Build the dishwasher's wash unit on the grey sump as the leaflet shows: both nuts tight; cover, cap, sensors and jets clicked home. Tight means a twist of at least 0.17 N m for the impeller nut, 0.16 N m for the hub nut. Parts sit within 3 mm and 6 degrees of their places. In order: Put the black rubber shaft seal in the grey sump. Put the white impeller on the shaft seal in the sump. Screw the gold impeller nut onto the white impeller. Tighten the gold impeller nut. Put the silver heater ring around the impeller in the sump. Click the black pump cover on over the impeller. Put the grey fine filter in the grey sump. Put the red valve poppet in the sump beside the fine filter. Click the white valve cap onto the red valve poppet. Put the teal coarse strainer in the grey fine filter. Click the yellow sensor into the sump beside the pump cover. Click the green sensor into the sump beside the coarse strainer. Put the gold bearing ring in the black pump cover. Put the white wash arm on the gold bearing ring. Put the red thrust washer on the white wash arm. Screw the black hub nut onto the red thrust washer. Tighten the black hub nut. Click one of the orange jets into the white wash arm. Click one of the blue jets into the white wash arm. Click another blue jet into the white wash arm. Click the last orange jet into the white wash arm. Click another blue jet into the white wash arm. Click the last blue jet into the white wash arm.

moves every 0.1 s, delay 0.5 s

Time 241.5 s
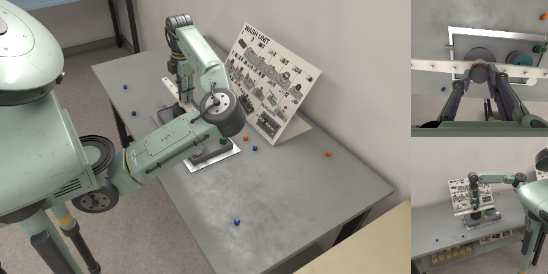C544 R480668483500600500555500416034e510622399

R500500500500501500511
hold
hold
R500498500
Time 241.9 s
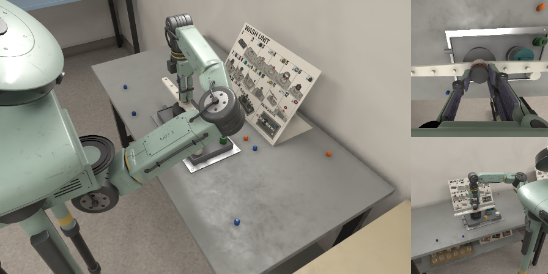C544 R480668483500600500546500411034e509621399

R502490501500502500500
R505481502500504500487
R517478506500507500500
R531482510500508500500
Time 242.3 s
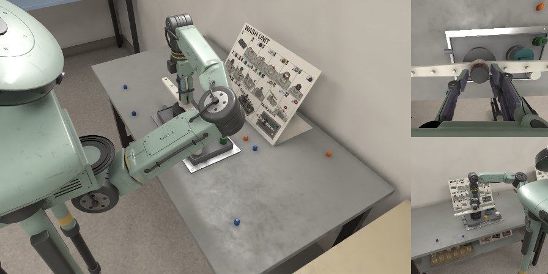C544 R480668483500600500545500411045e509621399

R541493514500509500500
R547502515500510500500
R549507511500510500500
R551508505500510499500
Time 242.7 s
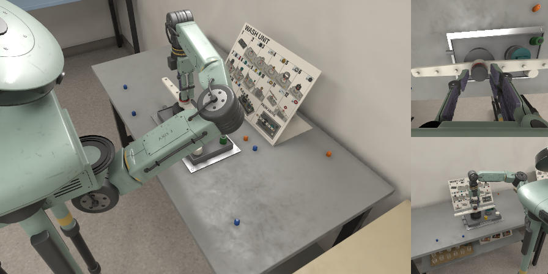C544 R481664484500600500543500410042e508619399

R549509494501510499500
R545510482501510499500
R541509470500511499500
R534508461500511500500
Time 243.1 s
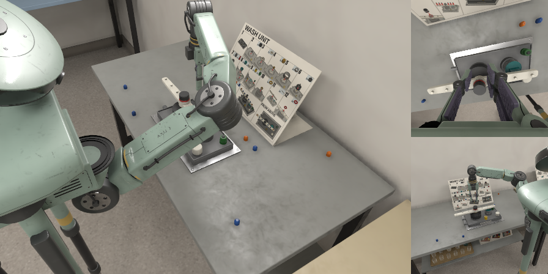C544 R497660489499600500530500405032e507618402

R528510457500510500500
R524515458500510500500
R520527465500507500500
R515538473500504500500e509519472
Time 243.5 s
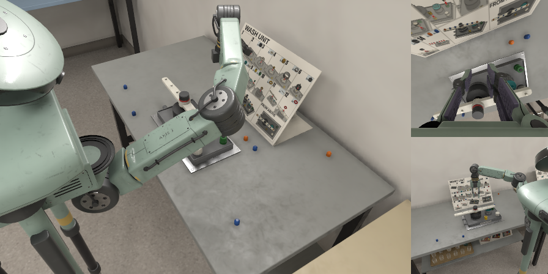C544 R518663487500600500515500401032e510622399

R508545485499502500500e509524483
R503547494e507522491
R501538499
R500526499
